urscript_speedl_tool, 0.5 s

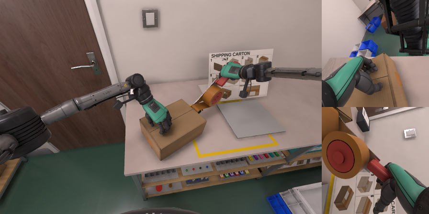R 344 416 614, 25 74 62, -86 -13 49, 39, tips -12 -14 116, 20 40 66, 5 40 66, -9 35 62, -20 33 61. L -18 483 337, 4 100 6, -77 -1 64, 40, tips 15 -20 124, 21 -73 125, 4 -76 126, -12 -76 122, -27 -79 109. Base. Head 0 45. Camera 1433, 0 72 69, 100 0 0

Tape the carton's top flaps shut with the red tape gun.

speedl(in_tool([-0.029, 0.007, -0.035, 0.06, -0.20, -0.09]), a=5) # right
rq_move(147) # right
set_thumb([0.000, 0.000, 0.000]) # right
set_index([0.000, 0.000, 0.000]) # right
set_middle([0.000, 0.000, 0.000]) # right
set_ring([0.000, 0.000, 0.000]) # right
set_little([0.000, 0.000, 0.000]) # right
speedl(in_tool([0.000, 0.000, 0.000, 0.00, 0.00, 0.00]), a=5) # left
rq_move(142) # left
set_thumb([0.000, 0.000, 0.000]) # left
set_index([0.000, 0.000, 0.000]) # left
set_middle([0.000, 0.000, 0.000]) # left
set_ring([0.000, 0.000, 0.000]) # left
set_little([0.000, 0.000, 0.000]) # left
set_base([0.000, 0.000, 0.000])
set_head([0.00, 0.00])
